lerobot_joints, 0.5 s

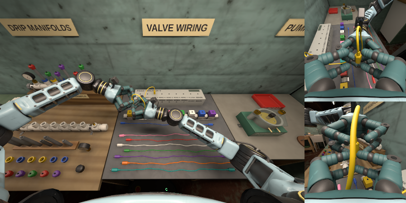R joints 30 30 -58 106 124 -16 10, 447 109 204, 27 96 8, 96 -27 -4, 3, tips 19 -10 107, 19 10 107, -19 4 107, -19 -4 107. L joints 72 58 -78 100 140 -62 14, 448 84 224, -15 -88 -45, -99 17 0, 22, tips 19 19 109, 19 -19 109, -19 -19 109, -19 19 109. Torso joints 694. Base. Head 0 49. Camera 132 1 592, 66 0 -75, 0 -100 0
{"right_j1.pos": 29.8, "right_j2.pos": 29.8, "right_j3.pos": -57.6, "right_j4.pos": 106.1, "right_j5.pos": 124.2, "right_j6.pos": -16.4, "right_j7.pos": 10.3, "right_grip.pos": 3, "right_thumb_x.pos": 18.6, "right_thumb_y.pos": -9.5, "right_thumb_z.pos": 106.5, "right_index_x.pos": 18.6, "right_index_y.pos": 9.6, "right_index_z.pos": 106.7, "right_middle_x.pos": -18.6, "right_middle_y.pos": 4.4, "right_middle_z.pos": 106.7, "right_ring_x.pos": -18.6, "right_ring_y.pos": -4.4, "right_ring_z.pos": 106.5, "left_j1.pos": 72.1, "left_j2.pos": 58.5, "left_j3.pos": -77.7, "left_j4.pos": 100.4, "left_j5.pos": 140.1, "left_j6.pos": -61.6, "left_j7.pos": 14.3, "left_grip.pos": 20, "left_thumb_x.pos": 18.6, "left_thumb_y.pos": 18.9, "left_thumb_z.pos": 109.3, "left_index_x.pos": 18.6, "left_index_y.pos": -19.3, "left_index_z.pos": 108.9, "left_middle_x.pos": -18.6, "left_middle_y.pos": -19.2, "left_middle_z.pos": 108.9, "left_ring_x.pos": -18.6, "left_ring_y.pos": 19.5, "left_ring_z.pos": 109.0, "t1.pos": 694.5, "forward.pos": 0.0, "left.pos": 0.0, "turn_left.pos": 0.0, "pan.pos": -0.1, "tilt.pos": 48.7}

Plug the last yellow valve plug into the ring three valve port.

{"right_j1.pos": 29.8, "right_j2.pos": 29.8, "right_j3.pos": -57.6, "right_j4.pos": 106.1, "right_j5.pos": 124.2, "right_j6.pos": -16.4, "right_j7.pos": 10.3, "right_grip.pos": 0, "right_thumb_x.pos": 18.6, "right_thumb_y.pos": 4.7, "right_thumb_z.pos": 93.8, "right_index_x.pos": 18.6, "right_index_y.pos": -11.4, "right_index_z.pos": 83.7, "right_middle_x.pos": -18.6, "right_middle_y.pos": -16.6, "right_middle_z.pos": 82.7, "right_ring_x.pos": -18.6, "right_ring_y.pos": 16.0, "right_ring_z.pos": 84.1, "left_j1.pos": 84.2, "left_j2.pos": 59.7, "left_j3.pos": -83.4, "left_j4.pos": 109.1, "left_j5.pos": 121.5, "left_j6.pos": -61.8, "left_j7.pos": 41.6, "left_grip.pos": 20, "left_thumb_x.pos": 18.6, "left_thumb_y.pos": 19.8, "left_thumb_z.pos": 109.6, "left_index_x.pos": 18.6, "left_index_y.pos": -19.6, "left_index_z.pos": 109.1, "left_middle_x.pos": -18.6, "left_middle_y.pos": -18.5, "left_middle_z.pos": 109.0, "left_ring_x.pos": -18.6, "left_ring_y.pos": 19.4, "left_ring_z.pos": 109.1, "t1.pos": 694.5, "forward.pos": 0.0, "left.pos": -0.1, "turn_left.pos": 0.0, "pan.pos": -0.1, "tilt.pos": 48.7}
